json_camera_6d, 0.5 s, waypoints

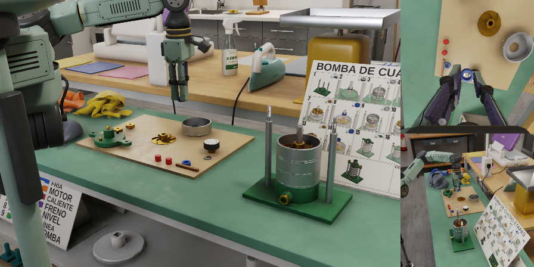R -49 -112 1156, 4 93 36, 38 -35 86, 22. Base. Camera 495, -4 -93 -36
{"arm": {"position": [-0.049, -0.112, 1.156], "rotation": [-0.925, -0.104, 0.365, 0.377, -0.351, 0.857], "gripper": 0.022}, "base": [0.000, 0.000, 0.000]}

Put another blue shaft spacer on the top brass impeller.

{"arm": {"position": [0.029, -0.111, 1.061], "rotation": [-0.557, -0.277, 0.783, 0.829, -0.234, 0.507], "gripper": 0.018}, "base": [0.001, 0.000, 0.000]}
